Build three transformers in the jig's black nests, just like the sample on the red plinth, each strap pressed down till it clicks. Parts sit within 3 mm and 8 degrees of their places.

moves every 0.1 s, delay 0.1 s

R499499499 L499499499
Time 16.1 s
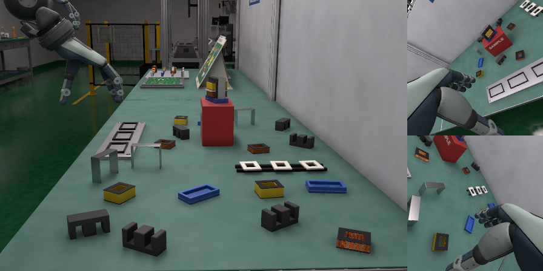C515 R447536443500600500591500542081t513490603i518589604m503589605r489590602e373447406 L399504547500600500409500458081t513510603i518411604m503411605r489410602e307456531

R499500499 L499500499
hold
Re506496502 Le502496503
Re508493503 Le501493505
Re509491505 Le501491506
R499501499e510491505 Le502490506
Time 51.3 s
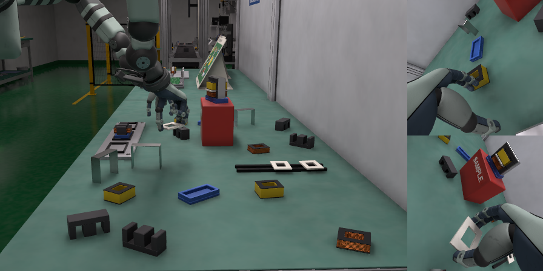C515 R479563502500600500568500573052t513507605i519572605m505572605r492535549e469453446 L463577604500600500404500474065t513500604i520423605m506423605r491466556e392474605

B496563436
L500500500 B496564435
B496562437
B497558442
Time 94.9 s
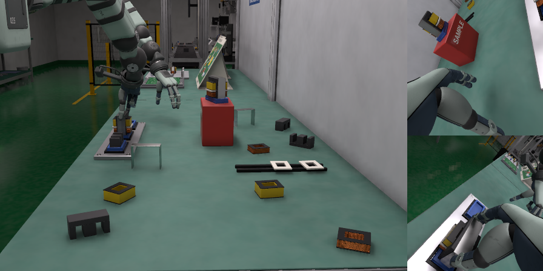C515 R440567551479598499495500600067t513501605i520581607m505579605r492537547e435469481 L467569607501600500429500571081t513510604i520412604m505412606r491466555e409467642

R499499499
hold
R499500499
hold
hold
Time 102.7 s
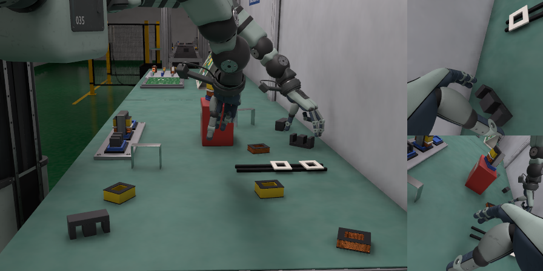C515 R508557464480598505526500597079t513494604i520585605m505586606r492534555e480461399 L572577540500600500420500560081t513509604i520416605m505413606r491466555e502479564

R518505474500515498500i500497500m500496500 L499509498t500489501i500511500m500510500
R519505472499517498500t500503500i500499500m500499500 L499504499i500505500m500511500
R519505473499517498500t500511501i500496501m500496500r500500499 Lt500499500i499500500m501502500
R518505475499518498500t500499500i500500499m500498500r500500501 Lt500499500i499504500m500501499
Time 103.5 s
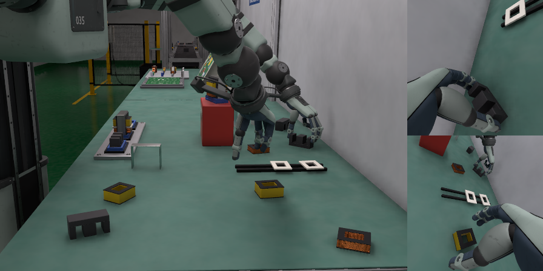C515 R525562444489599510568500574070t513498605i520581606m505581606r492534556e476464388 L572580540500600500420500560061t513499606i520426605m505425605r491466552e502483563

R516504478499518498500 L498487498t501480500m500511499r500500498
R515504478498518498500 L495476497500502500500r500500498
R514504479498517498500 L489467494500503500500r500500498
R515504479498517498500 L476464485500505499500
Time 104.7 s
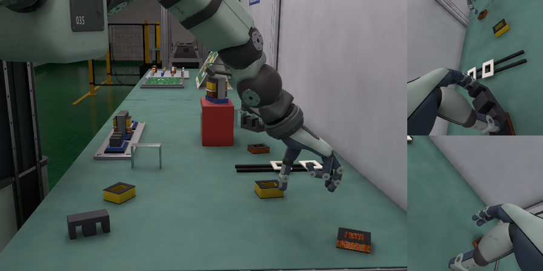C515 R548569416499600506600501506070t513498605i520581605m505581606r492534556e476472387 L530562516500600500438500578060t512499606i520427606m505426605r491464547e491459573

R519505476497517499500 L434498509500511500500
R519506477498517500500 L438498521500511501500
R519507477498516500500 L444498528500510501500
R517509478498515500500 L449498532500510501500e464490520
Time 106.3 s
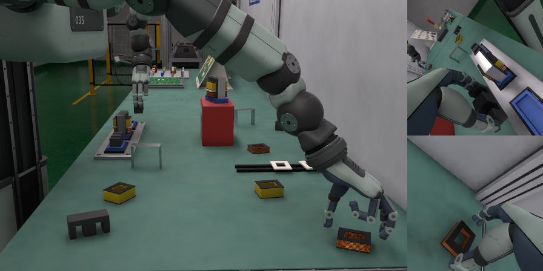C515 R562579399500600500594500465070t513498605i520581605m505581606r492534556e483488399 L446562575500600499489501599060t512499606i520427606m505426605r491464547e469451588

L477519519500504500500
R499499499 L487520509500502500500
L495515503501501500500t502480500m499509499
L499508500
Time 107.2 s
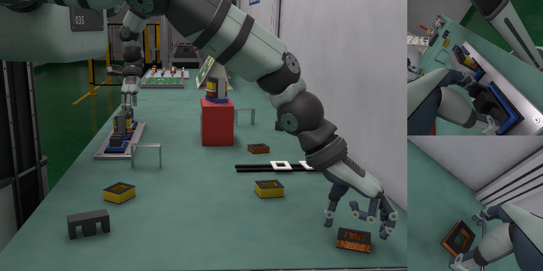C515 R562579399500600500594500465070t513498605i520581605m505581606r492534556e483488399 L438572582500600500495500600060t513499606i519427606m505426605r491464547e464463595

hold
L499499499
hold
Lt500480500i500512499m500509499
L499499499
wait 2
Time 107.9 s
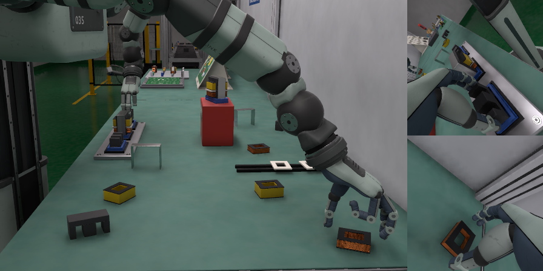C515 R562578399500600500594500465070t513498605i520581605m505581606r492534556e483488399 L438572582500600500495500600060t513499606i520427606m505426605r491464547e464463595

L499499498498501500500
L500500498497502501500
L500501499
L499501499
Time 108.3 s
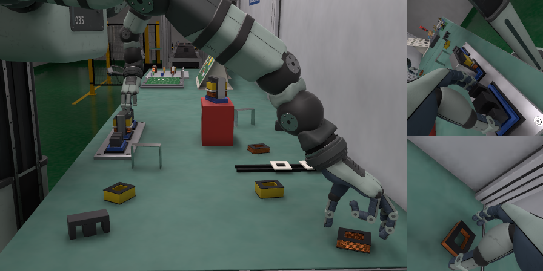C515 R562578399500600500594500465070t513498605i520581605m505581606r492534556e483488399 L438572582500600498496502600060t513499606i520427605m505426605r491464547e464463595

L499502498
L499503499
L499503499
L499503499
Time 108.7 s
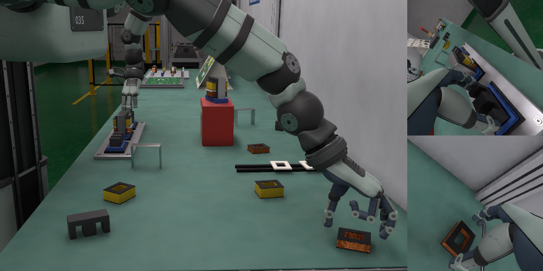C515 R562579399500600500594500465070t513498605i520581605m505581606r492534556e483488399 L439573582499600497496503600060t513499606i520427605m505426605r491464547e463464596

L499503499
L499503500
L499502500
L499500499
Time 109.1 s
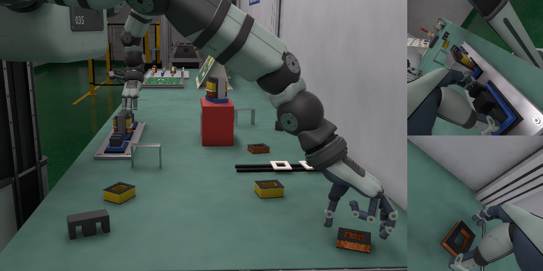C515 R562578399500600500594500465070t513498605i520581605m505581606r492534556e483488399 L439575582499600497496503600060t513499606i520427605m505426605r491464547e463465596

hold
Lt499479500
R499500500i500499500m500499500 Lt499484500i499510499m500507499
R499506500t500503500i500495500m500496500 L499500499t500494501i500504500m500503500
R498512500t500507500i500492500m500492500 Lt501500500i500499500m500499500
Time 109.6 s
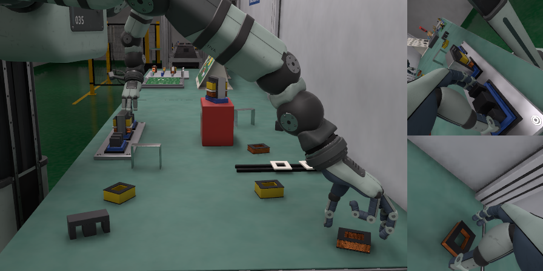C515 R562579399500600500594500465070t513498605i520580605m505580606r492534556e483488399 L439575582499600497496502600061t512500605i520427605m505426605r491464547e463466596

R498513499t500510500i500490500m500490500 Lt501500500
R499509499t500510500i500490500m500489500 Lt500500501i500499500m500499500
R499504500t500510500i500490500m500489500 L499499499t500500501i500499500m500499500
Rt500509500i500495500m500495500 L499497499t500502500i500497500m500497500
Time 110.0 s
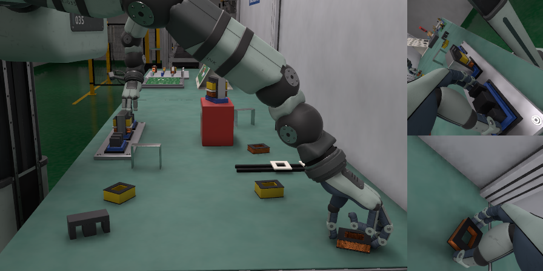C515 R562584399500600500594500465048t513508605i520569605m505569606r492534556e483492401 L439576581499600497496502600065t513502605i520425605m505425605r491464547e463466596

Rt500502500i500499500m500499499r500500499 L499495499501500499500t500505499i500493500m500493500r500501502
Rt501512498i500496499m500495498r500500498 L499493499502500500500t500507498i500491500m500491500r500501504
R499499499t501520497i499491499m500490497r500500497 L498485498502500500500i500493500m500493500r500501504e504485494
R499498499t501522496i499489498m500489497 L498475498t500503499r500501505e505478491
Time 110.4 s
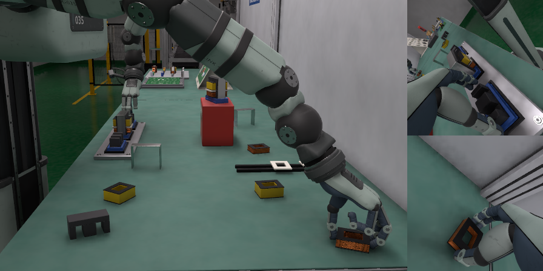C515 R562584399500600500594500465046t513509605i520568605m505568605r492534555e483492401 L439573581499600499496501600078t513508604i520417605m505417606r491465550e464464596

R499493499t502524495i499487498m500487497r500500498 L501462497r500501504
R498489500r500500498 L505454494t500499500r500501504
R492486507500501500500r500500498 L516455484500499500500t500498501
R484485515r500500498 L527462472
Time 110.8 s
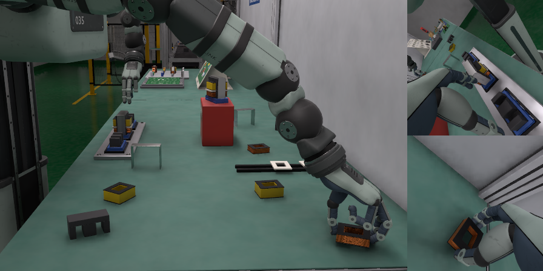C515 R562581400500600500594500465045t513510604i520567605m505567605r492534552e483490400 L441557580499600500496500600081t513509604i520415605m505415606r491466555e468452589

R478487521500501500500 L536476463500499500500
R476490522500501500500r500500498 L541490458
R476493523500502500500 L543499456500499500500
R476495523 L544502454
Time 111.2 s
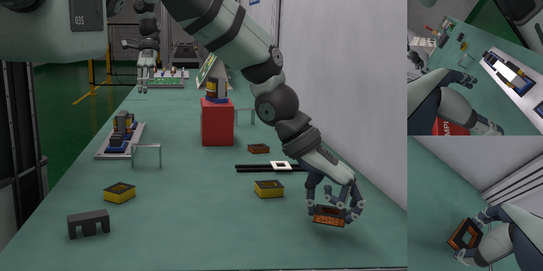C515 R553577408500600500593500464045t513510604i520567605m505567605r492534550e482481397 L457549564499600500495500600080t513507604i520415605m505415606r491466556e475439576

R476496524500501500500r500501498e500496499 L544501454499498499500
R476495524500502500500e500497501 L545500455
R476494524e502494506 L544500457
R476494524500502500500e503495508 L543500458500499500500
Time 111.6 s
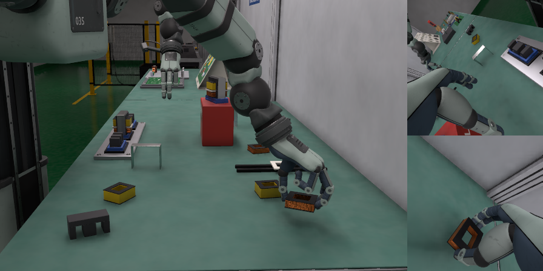C515 R544575418500600499592500461045t513510604i520567605m505567605r492535548e482478397 L476550546499600500493500600080t513507604i520415605m505415606r491466556e481436566

R476494524r500501499 L544499457
R476494524501502501500 L545500455500498499500
R477494524 L546500455
R476495523500502500500 L547500457
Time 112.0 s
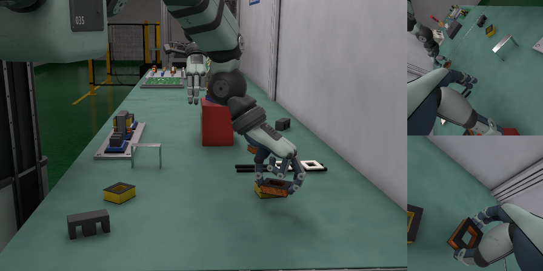C515 R534572429500600500591500459045t513510604i520567605m505567605r492536547e483476400 L495550528499600500491499600080t513507604i520415605m505415606r491466556e487435556

R476495523 L548501459499499499500
R476494523500502500500 L549502461
R476494523 L550503463500498499500
R476495523500501500500 L550504466
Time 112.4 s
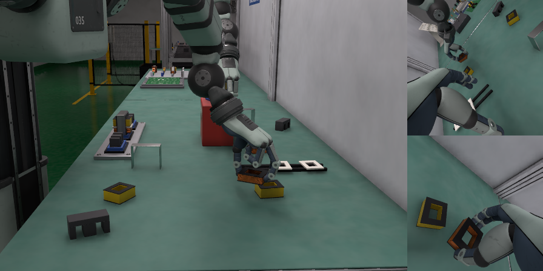C515 R524570438500600500590500456044t513510604i520567605m505567605r492536547e485475406 L516551511499600500490500600080t513507604i520415605m505415606r491466556e494439545

R476496523500501500500e505496527 L552504470
R475496524500502500500e504490535 L555502473499499500500
R477496522e502487538 L557502477
R481496519e500488534 L557504480500498499500
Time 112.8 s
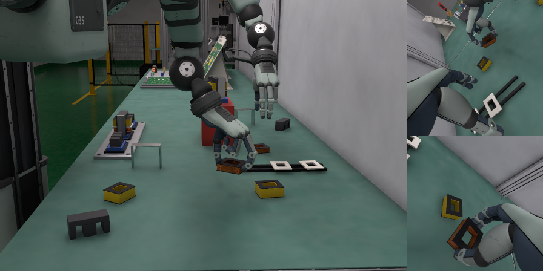C515 R515569448500600501589500455044t513510604i520567605m505567605r492536547e487473418 L540553499499600500489500599080t513507604i520415605m505415606r491466556e501447537

R488497510 L556512481
R495499503 L553522480
L540535484500499499500
L524543490
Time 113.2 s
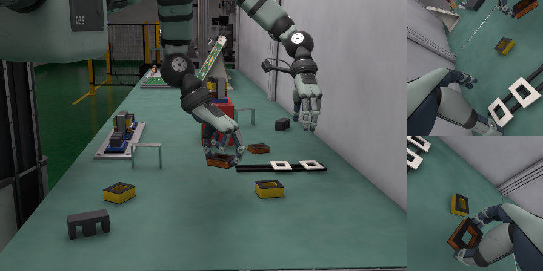C515 R511568452500600500589500455044t513510604i520567605m505567605r492536547e487470427 L563560491499600500487500599080t513507604i520415605m505415606r491466556e509466533

L509542496
R497498501499500500500 L500534499
L497523500
L497516500500499499500
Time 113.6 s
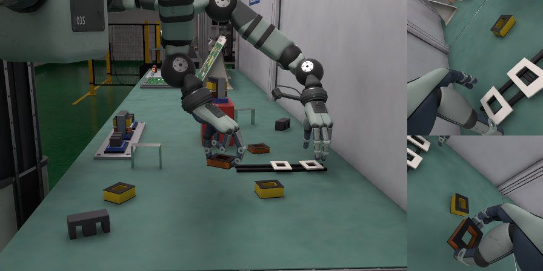C515 R511568452500600500589500455044t513510604i520567605m505567605r492536547e487470427 L567576489499600500487500599080t513507604i520415605m505415606r491466556e510488530

L498508500
hold
hold
hold
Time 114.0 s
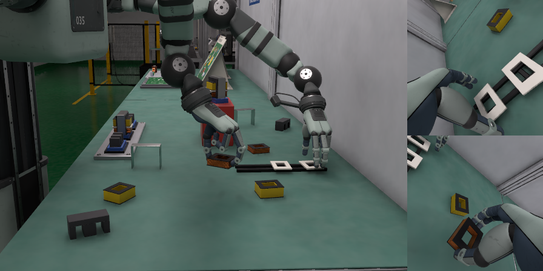C515 R511568452500600500589500455044t513510604i520567605m505567605r492536547e487470427 L567580490500600500486500599080t513507604i520415605m505415606r491466556e510493530

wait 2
L497498499
R499500499
L497498499
hold
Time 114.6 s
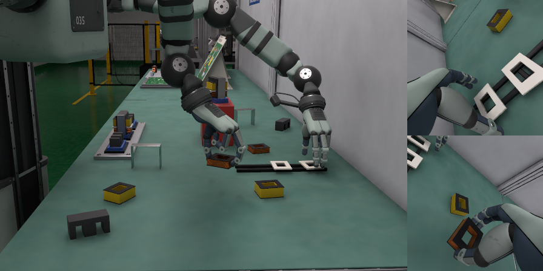C515 R511568452500600500589500455044t513510604i520567605m505567605r492536547e487470427 L567579490500600500486500599080t513507604i520415605m505415606r491466556e510493530

hold
hold
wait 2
R499490499 L498504499t499496500i500503500m500503500
R499483499e497483498 L498509499t499492500i500507500m500506500
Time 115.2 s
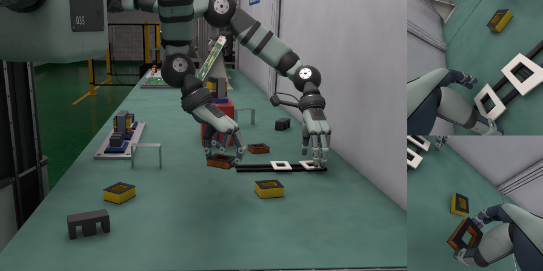C515 R511568452500600500589500455044t513510604i520567605m505567605r492536547e487470427 L567579490500600500486500599080t513507604i520415605m505415606r491466556e510492530

R498486499e497485500 L497510499t500490500i500509500m500509500
R498494500 L497505499t500489500i500510500m500511500
L498502499t500493500i500505500m500507500
Lt500495500m500502500r500500499
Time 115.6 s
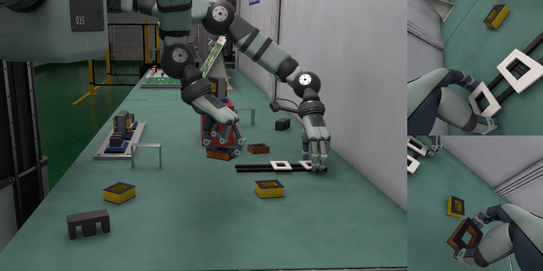C515 R511564452500600500589500455044t513510604i520567605m505567605r492536547e486465427 L567583489500600500486500599057t513495605i520426606m505426606r491466556e509497530

Lt500499500m500501500r500499500
Li500504500
Lm500501500
L497498500i500499500
L497494500t500494500i500499500m500502500r500500499
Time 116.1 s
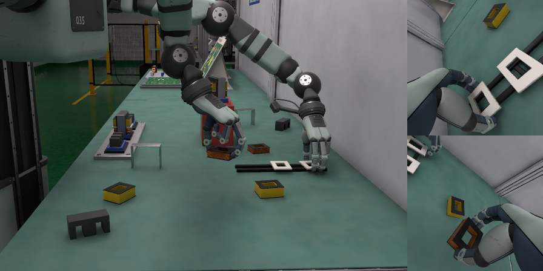C515 R511564452500600500589500455044t513510604i520567605m505567605r492536547e486465427 L567583489500600500486500599054t513494605i520428606m505427606r491466556e509498530

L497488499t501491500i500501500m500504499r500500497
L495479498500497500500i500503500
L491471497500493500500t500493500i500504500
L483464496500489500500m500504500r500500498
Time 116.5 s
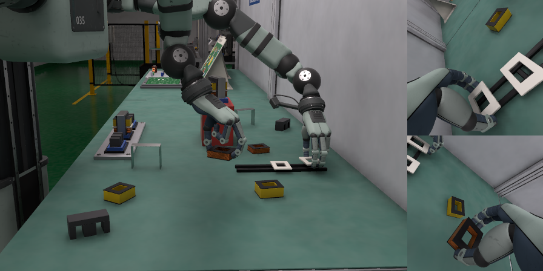C515 R511564452500600500589500455044t513510604i520567605m505567605r492536547e486465427 L566579489500600500484500599053t513492605i520427606m505427605r491466553e510491530

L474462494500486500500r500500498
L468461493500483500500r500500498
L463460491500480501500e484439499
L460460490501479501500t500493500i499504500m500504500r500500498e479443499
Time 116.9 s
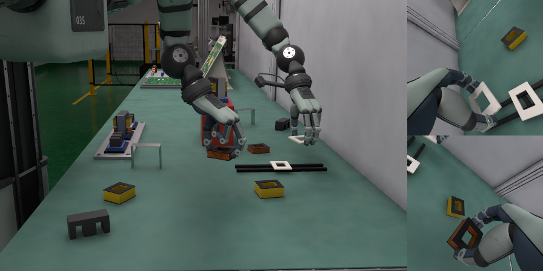C515 R511564452500600500589500455044t513510604i520567605m505567605r492536547e486465427 L558564487501600499465501594050t513491605i520428606m505429605r491466551e508464529

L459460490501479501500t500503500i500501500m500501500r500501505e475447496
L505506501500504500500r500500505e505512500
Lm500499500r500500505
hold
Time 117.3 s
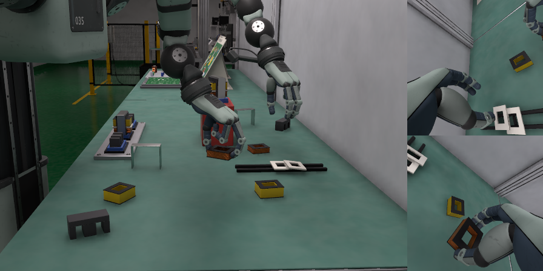C515 R510563452500600500589500455044t513510604i520567605m505567605r492536547e486465427 L548553484501600499448501585044t513488605i520431606m505432605r491466554e503449529

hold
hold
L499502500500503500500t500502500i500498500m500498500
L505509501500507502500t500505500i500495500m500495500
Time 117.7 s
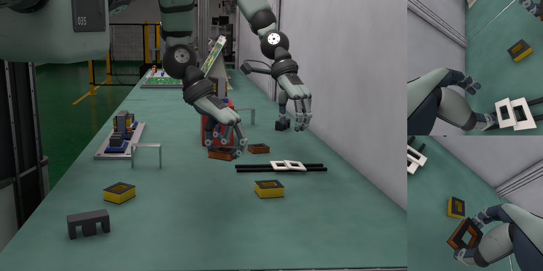C515 R512564452500600500589500455044t513510604i520567605m505567605r492536547e486465427 L552558486500600499454501589047t513490605i520431606m505431605r491466556e505454530

L509518502499512504500t500508500i500492500m500492500
L510522502498516505500t500510500i500490500m500490500
L507525502498519505500t500511500i500490500m500489500
L504525500499519505500m500493500
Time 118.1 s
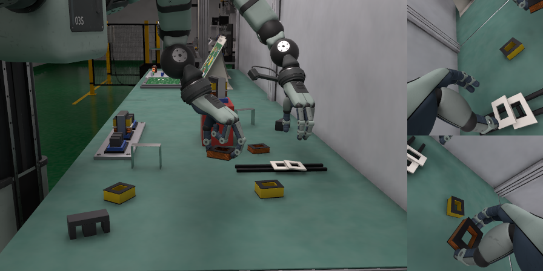C515 R511564452500600500589500455044t513510604i520567605m505567605r492536547e486465427 L555564486495600498468500595062t513497605i520423606m505423605r491466556e508465530

L500524499499516505500
L498522499499513503500
L498517500500507502500
L498511499
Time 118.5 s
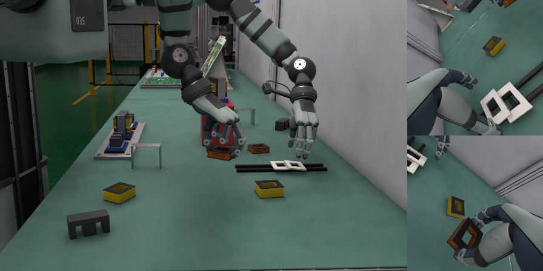C515 R511564452500600500589500455044t513510604i520567605m505567605r492536547e486465427 L556574487488599499492500600076t512505605i520416606m505417605r491466556e510484530

L498505499500500500500
hold
hold
hold
